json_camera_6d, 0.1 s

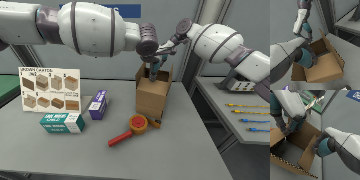R 154 -155 702, 0 79 61, -96 -17 21, 0, tips 20 55 152, 30 66 154, 7 61 153. L 104 -65 588, 6 80 60, -26 59 -76, 0, tips 19 -51 152, 26 -63 154, 6 -60 152. Base. Head 0 38. Camera 568, 0 -79 -61
{"right": {"position": [0.154, -0.155, 0.702], "rotation": [-0.271, 0.589, -0.761, -0.963, -0.169, 0.211], "gripper": 0.000, "thumb": [0.020, 0.055, 0.152], "index": [0.030, 0.066, 0.154], "middle": [0.007, 0.061, 0.153]}, "left": {"position": [0.104, -0.065, 0.588], "rotation": [0.962, 0.110, -0.249, -0.265, 0.590, -0.763], "gripper": 0.000, "thumb": [0.019, -0.051, 0.152], "index": [0.026, -0.063, 0.154], "middle": [0.006, -0.060, 0.152]}, "base": [0.000, 0.000, 0.000], "head": [-0.002, 0.663]}

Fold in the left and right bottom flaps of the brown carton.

{"right": {"position": [0.153, -0.152, 0.705], "rotation": [-0.269, 0.587, -0.763, -0.963, -0.167, 0.211], "gripper": 0.000, "thumb": [0.025, 0.077, 0.143], "index": [0.029, 0.049, 0.147], "middle": [0.007, 0.056, 0.150]}, "left": {"position": [0.104, -0.065, 0.590], "rotation": [0.963, 0.110, -0.248, -0.264, 0.591, -0.762], "gripper": 0.000, "thumb": [0.025, -0.077, 0.141], "index": [0.029, -0.045, 0.146], "middle": [0.007, -0.055, 0.149]}, "base": [0.000, 0.000, 0.000], "head": [0.000, 0.663]}
